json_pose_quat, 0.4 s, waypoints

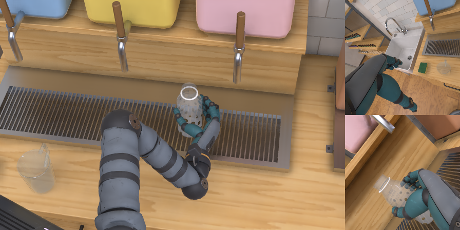R 379 -558 126, 100 -8 0, -8 -100 0, 57, tips 16 12 125, 21 84 125, 4 84 125, -12 84 122, -27 87 109. L 381 -36 461, 0 0 -100, -100 0 0, 96, tips 15 12 123, 21 -106 124, 4 -106 125, -13 -107 122, -28 -104 102. Camera -339 -81 1257, 51 -30 -80, -57 -82 -5
{"right": {"position": [0.379, -0.558, 0.126], "rotation": [0.030, 0.708, -0.030, 0.705], "gripper": 0.057, "thumb": [0.016, 0.012, 0.125], "index": [0.021, 0.084, 0.125], "middle": [0.004, 0.084, 0.125], "ring": [-0.012, 0.084, 0.122], "little": [-0.027, 0.087, 0.109]}, "left": {"position": [0.381, -0.036, 0.461], "rotation": [0.000, 0.708, -0.706, -0.001], "gripper": 0.096, "thumb": [0.015, 0.012, 0.123], "index": [0.021, -0.106, 0.124], "middle": [0.004, -0.106, 0.125], "ring": [-0.013, -0.107, 0.122], "little": [-0.028, -0.104, 0.102]}}

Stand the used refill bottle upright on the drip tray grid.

{"right": {"position": [0.379, -0.558, 0.122], "gripper": 0.043, "thumb": [0.016, 0.030, 0.123], "index": [0.021, 0.075, 0.124], "middle": [0.004, 0.078, 0.124], "ring": [-0.012, 0.082, 0.122]}, "left": {"position": [0.382, -0.036, 0.461], "rotation": [0.000, 0.708, -0.706, 0.000]}}
